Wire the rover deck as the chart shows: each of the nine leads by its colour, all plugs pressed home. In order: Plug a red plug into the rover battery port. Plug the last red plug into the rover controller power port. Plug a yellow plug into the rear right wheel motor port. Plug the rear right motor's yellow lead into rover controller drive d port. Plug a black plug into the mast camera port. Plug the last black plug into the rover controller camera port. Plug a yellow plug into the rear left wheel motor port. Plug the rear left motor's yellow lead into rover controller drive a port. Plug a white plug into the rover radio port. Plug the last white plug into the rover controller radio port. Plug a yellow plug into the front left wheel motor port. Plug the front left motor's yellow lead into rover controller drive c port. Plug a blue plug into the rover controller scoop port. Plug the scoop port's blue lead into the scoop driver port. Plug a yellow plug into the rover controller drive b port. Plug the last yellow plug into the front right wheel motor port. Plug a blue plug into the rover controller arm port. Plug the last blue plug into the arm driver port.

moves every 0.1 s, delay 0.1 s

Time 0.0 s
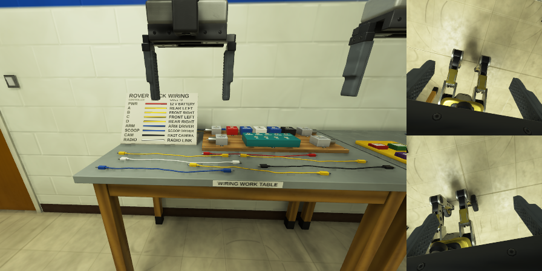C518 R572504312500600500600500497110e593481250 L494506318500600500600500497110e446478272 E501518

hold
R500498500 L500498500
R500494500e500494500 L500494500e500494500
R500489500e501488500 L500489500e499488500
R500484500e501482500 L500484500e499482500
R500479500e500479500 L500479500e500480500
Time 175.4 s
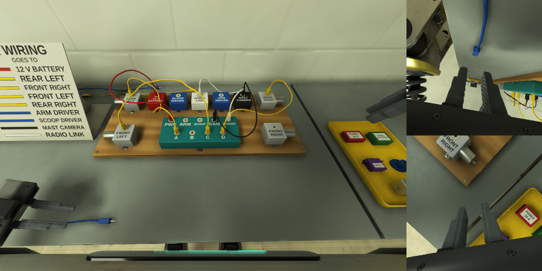C553 R598565313475595517555500584021e629527235 L424599265582557499502500600022e383548196 E500553

L502504500
hold
hold
L512507501500499500500
L524514500500498500500
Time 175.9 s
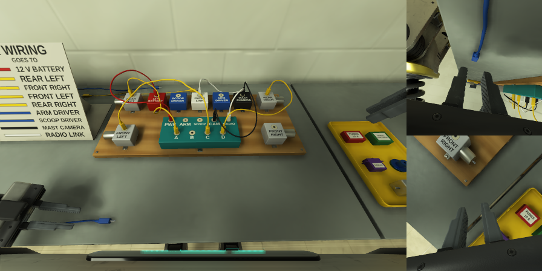C553 R598565313475595517555500584021e629527235 L425601265582557499501500600022e383549197 E500553

L526517500
L520516500500499500500e491491511
L512513500e479470523
L507511500e475462533
L504507500e484474523
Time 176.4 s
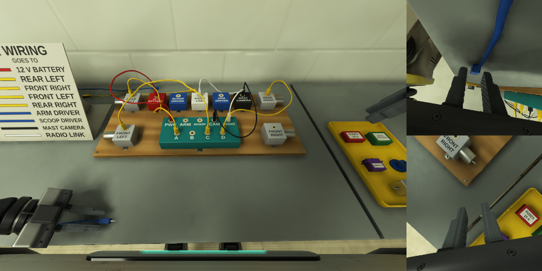C553 R597565313475595517555500584021e629527235 L436610265582557500500500600022e378544202 E500553

hold
L500501500500500500478
hold
hold
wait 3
L501486499498501497500e499494502
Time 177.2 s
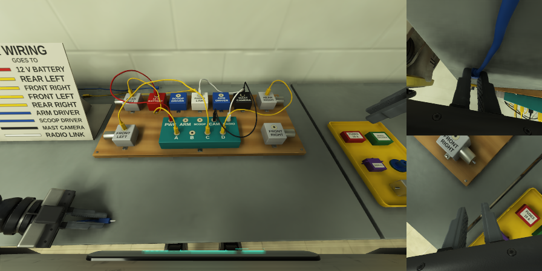C553 R598565313475595517555500584021e629527235 L436611265582557500500500600011e374537209 E500553

L503473499496504493500e496488508
L510472497496511495500e492486521
L518480497498517498500e488486533
L525487496500519501500e489490541
L529492497501519503500e491494545
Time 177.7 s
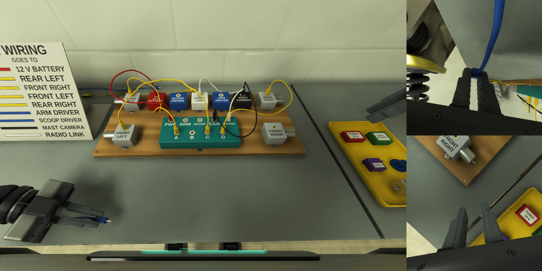C553 R598565313475595517555500584021e629527235 L441600264584552486514504599011e371532217 E500553

L534495497502518504500e494500551
L538497497502518504500
L539498497502518503500
L538498498502518503500
L534498498503518502500
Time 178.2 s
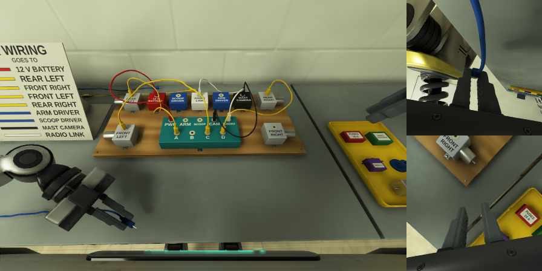C553 R597565313475595517555500584021e629527235 L459598262571558459547504588011e370532246 E500553

L530498498504518501500
L527498499505518500500
L526499500506518499500
L528499500507517498500
L531499500508516497500
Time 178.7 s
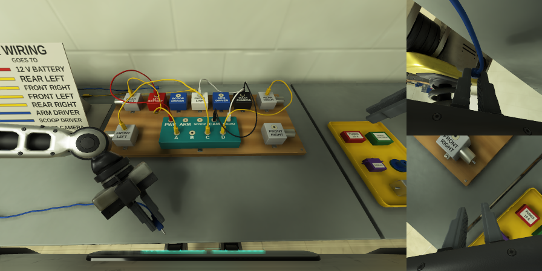C553 R598565313475595517555500584021e629527235 L476597261553563443574499567011e382535277 E500553

L535498500509516497500
L540498500509516496500e548500541
L545498501510515495500e554498538
L549498502511513495500e557496533
L552497502512511495500
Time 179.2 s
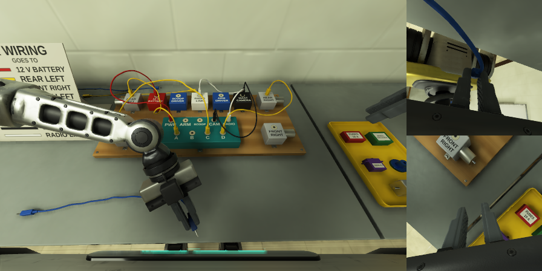C553 R597565313475595517555500584021e629527235 L496596261539570439590485540011e406536299 E500553

L552494503513510495500
L547487507514508496500
L540477511516506496500
L524466516518504497500
L509458520519502498500
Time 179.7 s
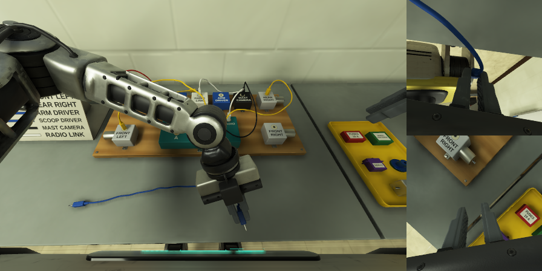C553 R597565313475595517555500584021e629527235 L522590264534581452594470518011e435528309 E500553

L498457523518500499500e495451493
L493460526518497501500
L490468531517494503500
L488477536516492504500
L486486539514490506500
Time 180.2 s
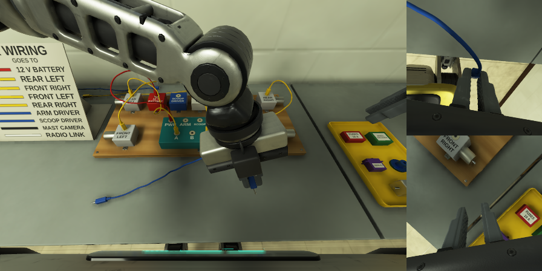C553 R597565313475595517555500584021e629527235 L522569278535592483594466509011e434504305 E500553

L485493542513488507500
L485498543513488508500e499481491
L484499544513488508500e502483491
L483500544512488509500e504486493
L483500543512487509500
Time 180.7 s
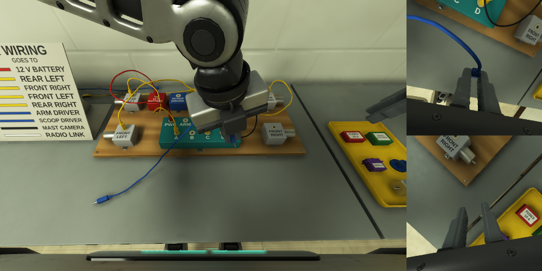C553 R598565313475595517555500584021e629527235 L514565300523596513594475521011e432494300 E500553

L483500543512488509500
L483500542512488509500
L483504542512488509500
L483509541512489510500e519497500
L484517538511490512500
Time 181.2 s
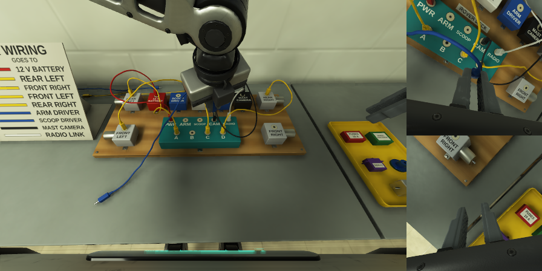C553 R598565313475595517555500584021e629527235 L505566323501593536591484538011e437490298 E500553

L485525534509491513500
L487534525506492513500
L490538517503493512500
L495535509502497508500e524520507
L499528503502501504500
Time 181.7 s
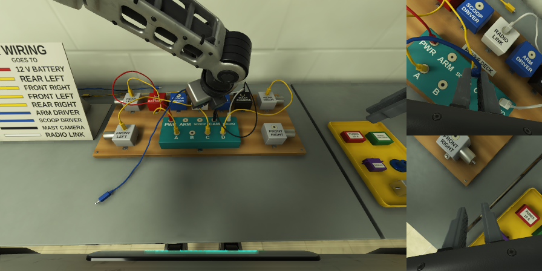C553 R598565313475595517555500584021e629527235 L497580339474584547586498552011e451497302 E500553

L500516499502502501500
L500506499
L500501499500500500500
hold
hold
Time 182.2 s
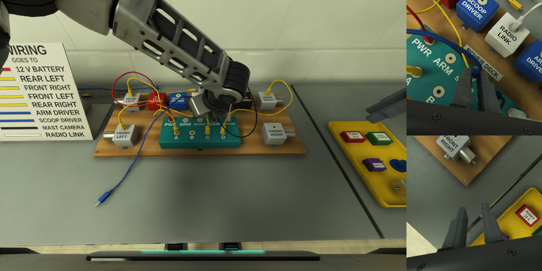C553 R597565313475595517555500584021e629527235 L497588340471582549586500551011e455501303 E500553

L500505500
L501510500
L501510500
L500507500
L500507500
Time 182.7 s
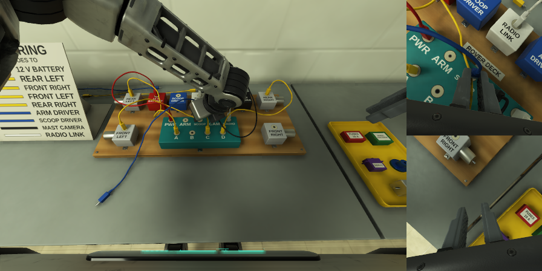C553 R597565313475595517555500584021e629527235 L497591340471582549586500551011e456503304 E500553

L500508500e499508503
Le498507503
L500504500
hold
hold
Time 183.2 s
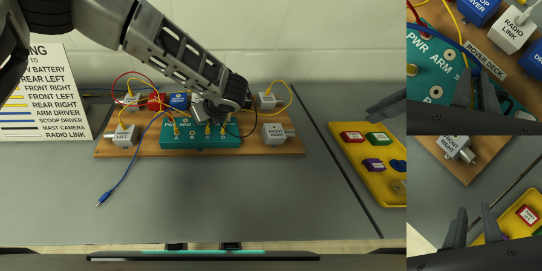C553 R597565313475595517555500584021e629527235 L497594340471582549586500551011e456506305 E500553

L500506500
L500510500
L500513500
L500515500e498513504
L500513500e496513504
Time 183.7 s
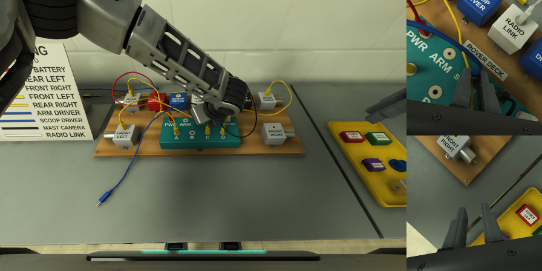C553 R598565313475595517555500584021e629527235 L497595340470581550586500551011e456507306 E500553

Le497507502
hold
hold
L500505500
L500500499
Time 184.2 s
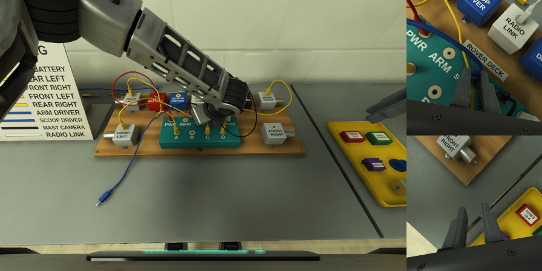C553 R598565313475595517555500584021e629527236 L497595341470581551586500551011e456508306 E500553

L501498499
hold
hold
hold
L500493500
L500487500
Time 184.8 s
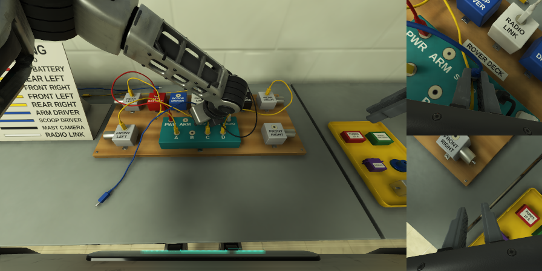C553 R598565313475595517555500584021e629527235 L497595340471582549586500551011e455507305 E500553

L500487500
L500494500
L499503500
L499507500
L500505500
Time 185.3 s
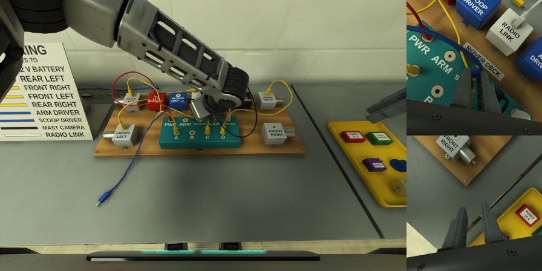C553 R597565313475595517555500584021e629527235 L497591340471582549586500551011e454505305 E500553

hold
hold
L500507500
L500512500
L500516500
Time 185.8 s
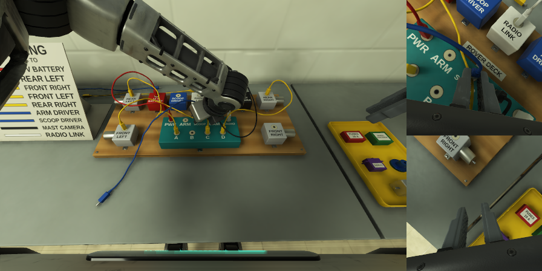C553 R597565313475595517555500584021e629527235 L497593340471582549586500551011e454507306 E500553

L500517500
L499516500
hold
L499513500
hold
L500512500
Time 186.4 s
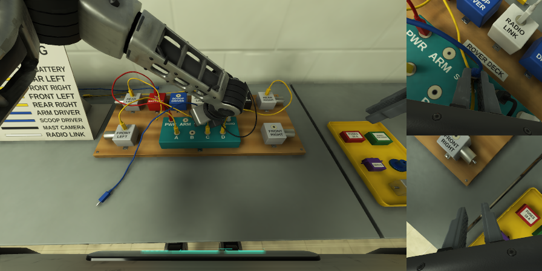C553 R598565313475595517555500584021e629527236 L497595341470581551586500551011e455509307 E500553

L500506500
L500500500
L500499499e499495499
L501499499
hold
hold
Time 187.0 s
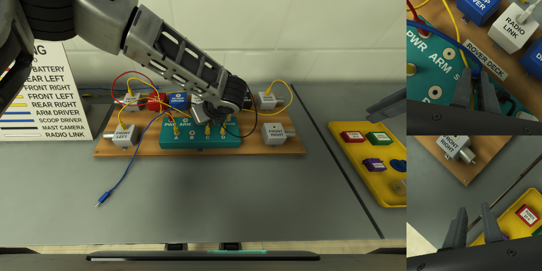C553 R598565313475595517555500584021e629527235 L497595340471582549586500551011e455507306 E500553

L500493500
L500486500
L500487500
hold
L499503501
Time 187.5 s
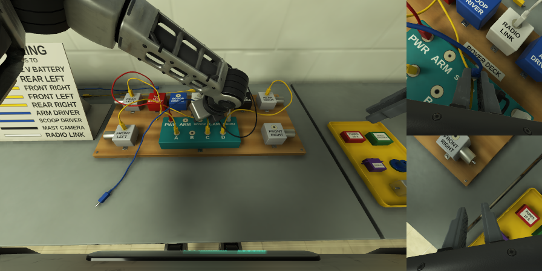C553 R597565313475595517555500584021e629527235 L497591340471582549586500551011e454505305 E500553

L499506501
L500505500
hold
hold
hold
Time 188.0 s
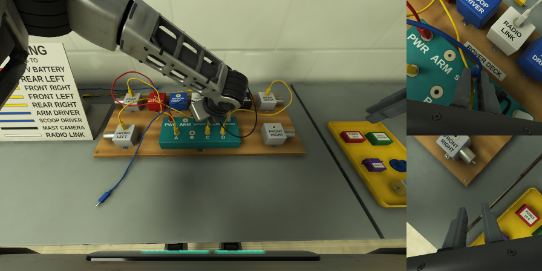C553 R597565313475595517555500584021e629527235 L497593340471582549586500551011e454506305 E500553

L500507500
L500512500
L500516500
L500517500
L500516500
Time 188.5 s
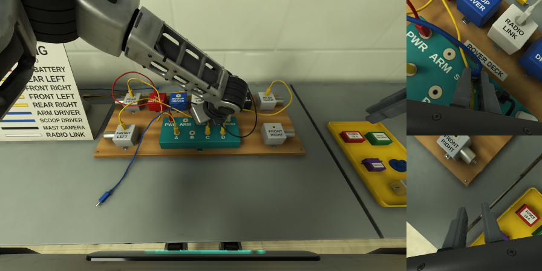C553 R598565313475595517555500584021e629527236 L497595341470581550586500551011e455508306 E500553

hold
L499513500
hold
hold
L500506500
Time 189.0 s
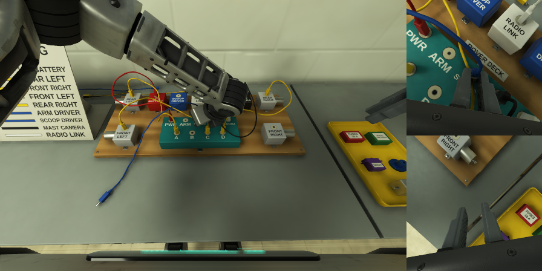C553 R598565313475595517555500584021e629527236 L497596341470581551586500551011e456509307 E500553

L500500500
L500499500
L501499499
hold
hold
L500492500e500493498
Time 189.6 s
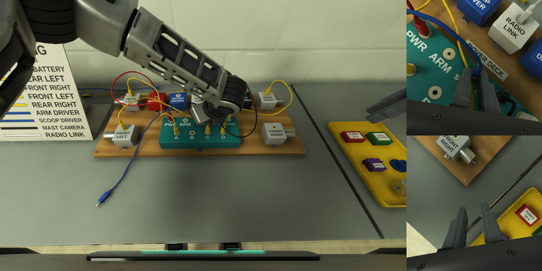C553 R598565313475595517555500584021e629527235 L497595340471582549586500551011e454508306 E500553

L500486500e498489497
L500487500
hold
L499503500
L499507500
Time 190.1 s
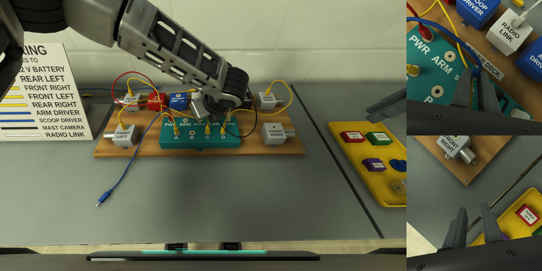C553 R597565313475595517555500584021e629527235 L497591340471582549586500551011e454505305 E500553

L500505500
hold
L500501500
hold
L500502500
L500506500
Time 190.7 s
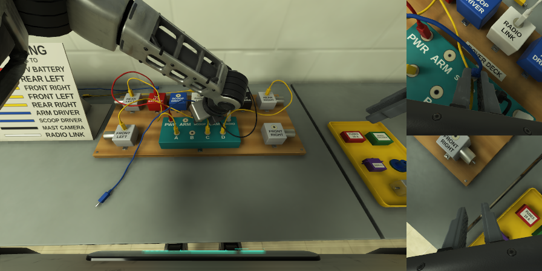C553 R597565313475595517555500584021e629527235 L497593340471582549586500551011e454506305 E500553

L500512500
L500516500
L500517500
L500516500
hold
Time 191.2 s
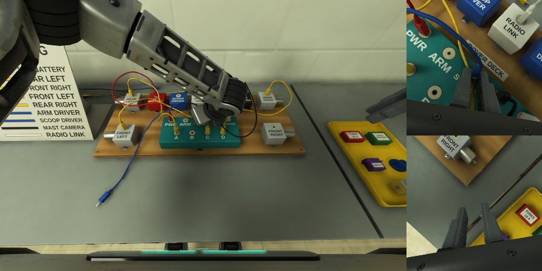C553 R598565313475595517555500584021e629527236 L497596341470581551586500551011e455509306 E500553

hold
L500506500
L500500500
L500499500
hold
hold
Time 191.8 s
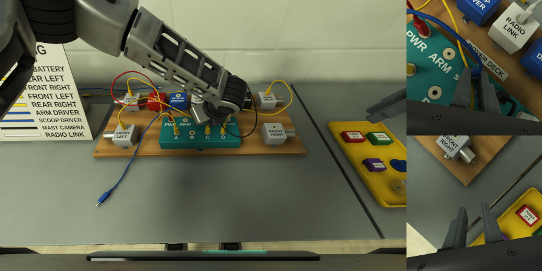C553 R598565313475595517555500584021e629527235 L497595340471582549586500551011e454508306 E500553

hold
L500492500e500492498
L500486500
L500487500
hold
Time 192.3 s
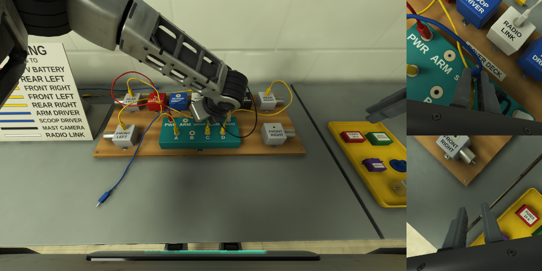C553 R597565313475595517555500584021e629527235 L497592340471582549586500551011e454506305 E500553

L500502500
L500506500
L500505500
hold
L500501500
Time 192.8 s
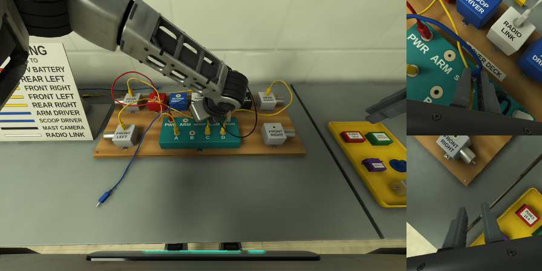C553 R597565313475595517555500584021e629527235 L497593340471582549586500551011e454506305 E500553

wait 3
L500506500
L500512500
L500516500
L500517500
L500516500
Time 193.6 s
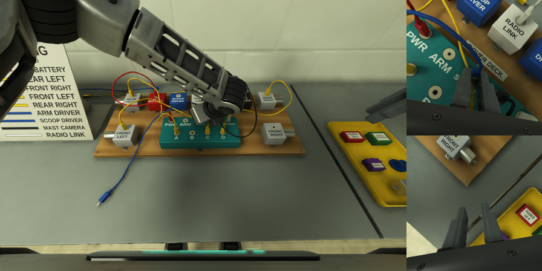C553 R598565313475595517555500584021e629527236 L497595341470581550586500551011e455508306 E500553

hold
hold
L500506500
L500500500
L500499500
hold
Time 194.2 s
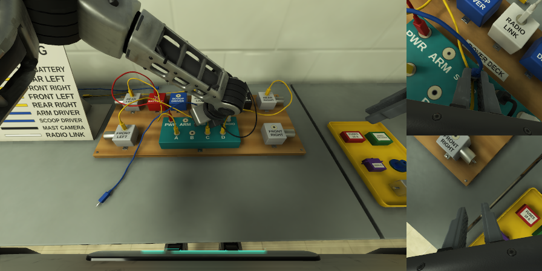C553 R598565313475595517555500584021e629527235 L497595340470582550586500551011e455509306 E500553

hold
hold
L500492500e501491497
L500485500e499487496
L500487500e497492498
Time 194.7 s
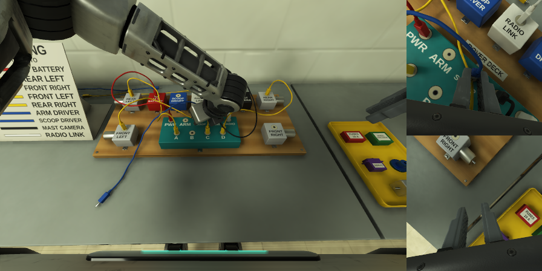C553 R597565313475595517555500584021e629527235 L497593340471582549586500551011e455507305 E500553

hold
L499503500
L500506500
L500505500
hold
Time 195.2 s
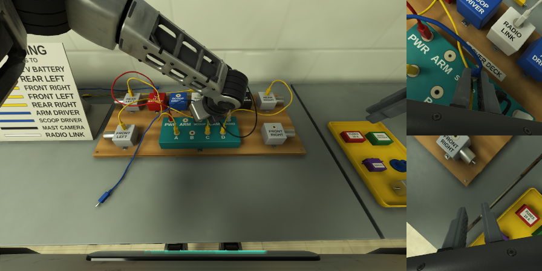C553 R597565313475595517555500584021e629527235 L497592340471582549586500551011e454506305 E500553

hold
L500506500
L500512500
L500516500
L500517500
L499516500
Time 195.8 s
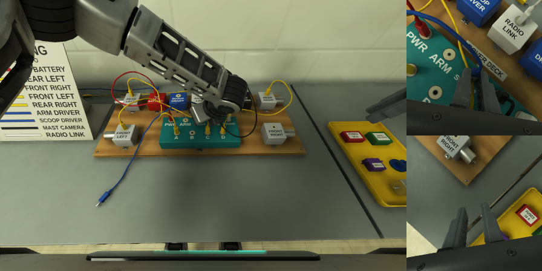C553 R598565313475595517555500584021e629527236 L497595341471581550586500551011e455508306 E500553

hold
hold
L500506500
L500500500
L500499500
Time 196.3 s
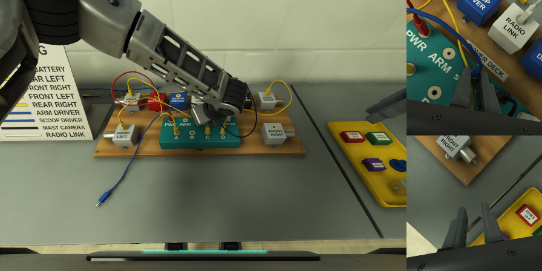C553 R598565313475595517555500584021e629527235 L497595340470581550586500551011e455509306 E500553

hold
hold
hold
L500492500
L500485500e498488497
L500487500
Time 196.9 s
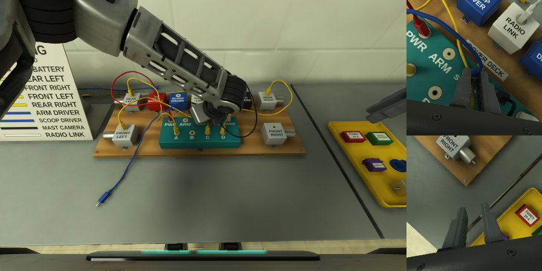C553 R598565313475595517555500584021e629527235 L497594340471582549586500551011e454508306 E500553

hold
L500503500
L500506501
L500505500
hold
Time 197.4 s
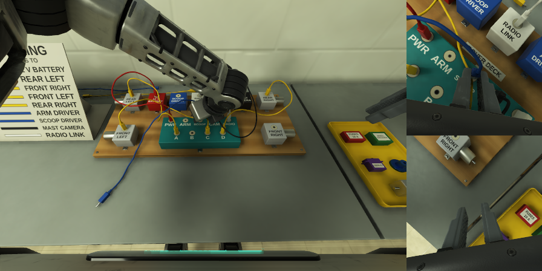C553 R597565313475595517555500584021e629527235 L497592340471582549586500551011e454506305 E500553

hold
L500506500
L500512500
L500516500
L500517500
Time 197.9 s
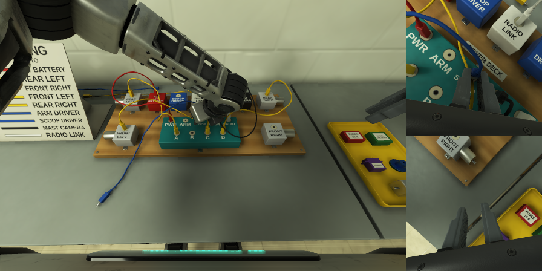C553 R598565313475595517555500584021e629527235 L497594341471582550586500551011e455508306 E500553

L499516500
hold
hold
L500506500
L500500500
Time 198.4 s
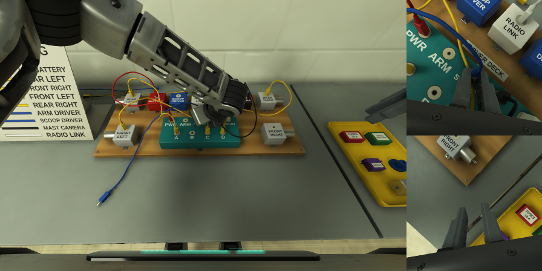C553 R598565313475595517555500584021e629527236 L497596341470581551586500551011e456509306 E500553

L500499500
hold
hold
hold
L500492500
L500485500e497489497
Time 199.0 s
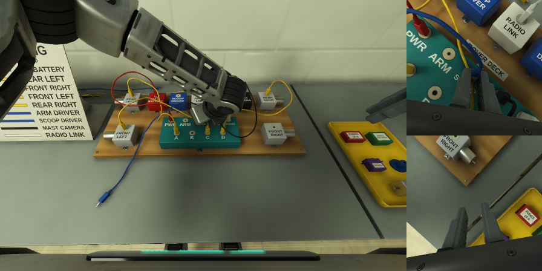C553 R598565313475595517555500584021e629527235 L497595340471582549586500551011e454508306 E500553

L500486500e499490497
Le500495498
L499503501
L499507500
L500505500
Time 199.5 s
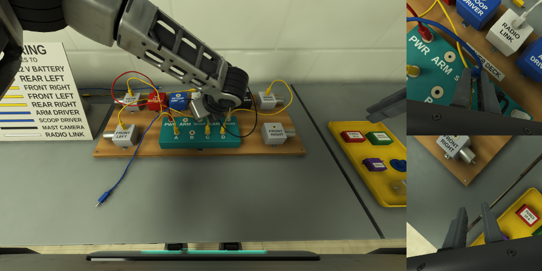C553 R597565313475595517555500584021e629527235 L497591340471582549586500551011e454505305 E500553

hold
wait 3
L500500500
L500498500
L499496499
L496498494
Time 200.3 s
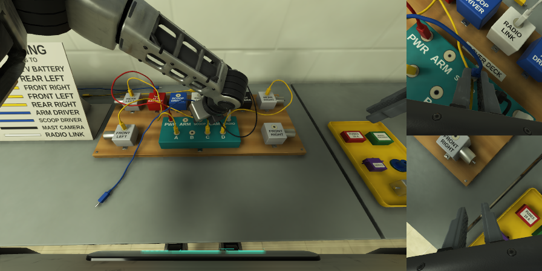C553 R597565313475595517555500584021e629527235 L497592340471582549586500551011e454506305 E500553

L492501489
L489501486
L489500486
L493498491
L498495498
